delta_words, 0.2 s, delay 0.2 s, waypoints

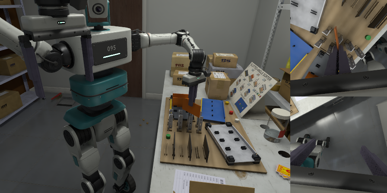R -202 196 478, 0 100 0, -64 0 -76, 128. L 253 494 939, 1 100 -1, -81 0 -59, 3. Base. Camera 684, 0 44 90, 100 -1 0

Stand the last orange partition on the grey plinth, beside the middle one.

R down 1 tipaway 0 L left 7 away 121 ccw 29 tipleft 1 close 3 B500500500
